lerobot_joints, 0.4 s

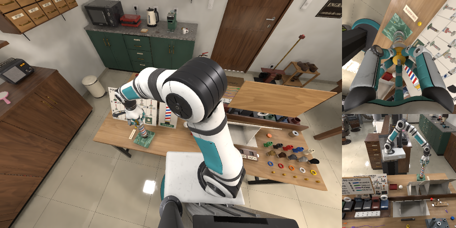R joints -53 25 105 0 50 83, 373 420 289, 0 0 -100, 86 -50 0, 29, tips 0 -24 146, 22 -8 146, 13 18 146, -13 17 146, -22 -6 145. Torso joints 804. Base. Camera 11 192 936, 54 2 -84, 3 -100 0
{"j1.pos": -53.0, "j2.pos": 25.5, "j3.pos": 104.8, "j4.pos": 0.4, "j5.pos": 49.7, "j6.pos": 83.1, "grip.pos": 18, "thumb_x.pos": 0.0, "thumb_y.pos": -23.7, "thumb_z.pos": 146.4, "index_x.pos": 22.3, "index_y.pos": -8.1, "index_z.pos": 146.4, "middle_x.pos": 12.5, "middle_y.pos": 18.5, "middle_z.pos": 146.2, "ring_x.pos": -12.7, "ring_y.pos": 17.4, "ring_z.pos": 146.2, "little_x.pos": -21.8, "little_y.pos": -6.5, "little_z.pos": 145.2, "t1.pos": 803.7, "forward.pos": 0.0, "left.pos": 0.0, "turn_left.pos": 0.0}

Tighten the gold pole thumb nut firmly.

{"j1.pos": -53.1, "j2.pos": 25.4, "j3.pos": 104.7, "j4.pos": 0.4, "j5.pos": 49.8, "j6.pos": 83.2, "grip.pos": 28, "thumb_x.pos": 0.0, "thumb_y.pos": -31.4, "thumb_z.pos": 146.4, "index_x.pos": 30.0, "index_y.pos": -9.3, "index_z.pos": 146.0, "middle_x.pos": 17.8, "middle_y.pos": 26.1, "middle_z.pos": 146.1, "ring_x.pos": -18.4, "ring_y.pos": 24.8, "ring_z.pos": 146.0, "little_x.pos": -30.2, "little_y.pos": -9.8, "little_z.pos": 146.2, "t1.pos": 803.7, "forward.pos": 0.1, "left.pos": 0.2, "turn_left.pos": 0.0}
